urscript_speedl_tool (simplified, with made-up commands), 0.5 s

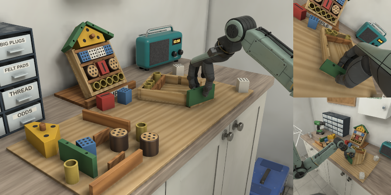R 190 406 997, 0 100 0, -55 0 84, 23, tips 19 35 149, 31 77 150, 8 77 150, -13 49 75. Base. Camera 469, 0 40 92, 100 0 0

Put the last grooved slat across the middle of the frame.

speedl(in_tool([0.000, 0.000, -0.026, 0.00, 0.00, 0.00]), a=5)
rq_move(198)
set_thumb([0.000, -0.004, 0.000])
set_index([-0.002, 0.004, 0.000])
set_middle([0.000, 0.004, 0.000])
set_ring([0.000, -0.001, 0.003])
set_base([0.000, 0.000, 0.000])
